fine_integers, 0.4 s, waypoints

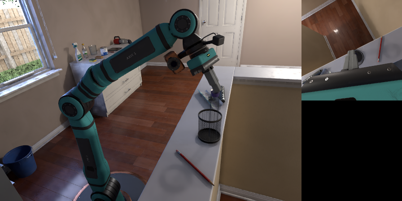R 417 452 1325, 44 25 -86, 50 -87 0, 0. Camera 881 75 1605, -84 27 -47, 36 93 -11
41666,45172,132508,-28080,-7553,-7647,0

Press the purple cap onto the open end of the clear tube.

41952,44526,134508,-28638,-6880,-7007,1400
